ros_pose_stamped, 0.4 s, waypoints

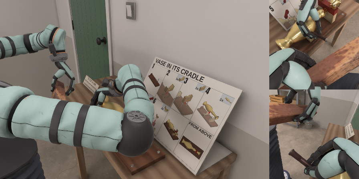R 396 -144 130, -56 14 -81, 29 96 -3, 6, tips 12 30 105, 17 48 105, 4 49 106. L 325 -38 196, -66 -7 -75, -72 37 59, 31, tips 13 -18 105, 18 -61 105, 3 -62 105. Base. Camera 37 -696 522, 66 62 -44, 68 -73 0
right_pose: {position: {x: 0.3961, y: -0.1437, z: 0.1298}, orientation: {x: -0.144, y: -0.942, z: -0.030, w: 0.303}}
right_gripper: {position: 0.0060}
right_thumb: {thumb_x: 0.0121, thumb_y: 0.0296, thumb_z: 0.1047}
right_index: {index_x: 0.0173, index_y: 0.0476, index_z: 0.1051}
right_middle: {middle_x: 0.0036, middle_y: 0.0489, middle_z: 0.1059}
left_pose: {position: {x: 0.3248, y: -0.0379, z: 0.1957}, orientation: {x: 0.534, y: -0.769, z: -0.168, w: 0.309}}
left_gripper: {position: 0.0313}
left_thumb: {thumb_x: 0.0127, thumb_y: -0.0176, thumb_z: 0.1045}
left_index: {index_x: 0.0181, index_y: -0.0608, index_z: 0.1052}
left_middle: {middle_x: 0.0033, middle_y: -0.0623, middle_z: 0.1052}
base: {forward: 0.0000, left: 0.0000, turn_left: 0.000}

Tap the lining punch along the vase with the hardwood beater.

right_pose: {position: {x: 0.3970, y: -0.1472, z: 0.1324}, orientation: {x: -0.143, y: -0.942, z: -0.030, w: 0.303}}
right_gripper: {position: 0.0000}
right_thumb: {thumb_x: 0.0123, thumb_y: 0.0424, thumb_z: 0.1006}
right_index: {index_x: 0.0167, index_y: 0.0403, index_z: 0.1025}
right_middle: {middle_x: 0.0035, middle_y: 0.0437, middle_z: 0.1036}
left_pose: {position: {x: 0.3250, y: -0.0380, z: 0.1962}, orientation: {x: 0.534, y: -0.769, z: -0.168, w: 0.310}}
left_gripper: {position: 0.0161}
left_thumb: {thumb_x: 0.0157, thumb_y: -0.0469, thumb_z: 0.0944}
left_index: {index_x: 0.0173, index_y: -0.0419, index_z: 0.0999}
left_middle: {middle_x: 0.0036, middle_y: -0.0518, middle_z: 0.1022}
base: {forward: -0.0001, left: 0.0001, turn_left: 0.000}
